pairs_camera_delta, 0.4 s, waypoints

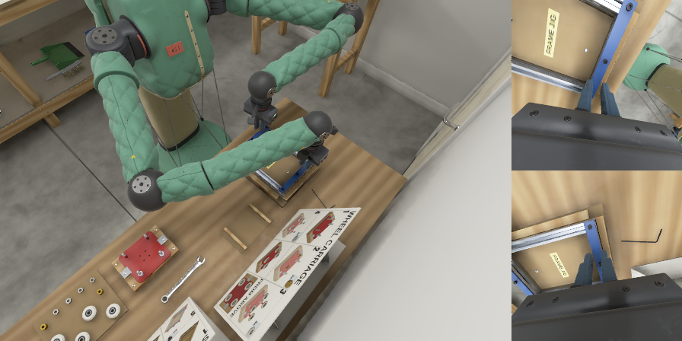R 171 -24 1029, -1 49 87, 72 61 -33, 16. L 15 -161 1104, -2 49 87, -83 -50 26, 16. Base. Camera 974, 2 -49 -87

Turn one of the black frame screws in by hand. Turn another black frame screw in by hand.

R: position x=-12 y=+12 z=-5 rotation rx=+0.4 ry=-23.7 rz=-41.9 | L: position x=-10 y=+10 z=-4 rotation rx=+0.9 ry=-24.7 rz=-43.4 | base forward=+0 left=+0 turn_left=+0.0
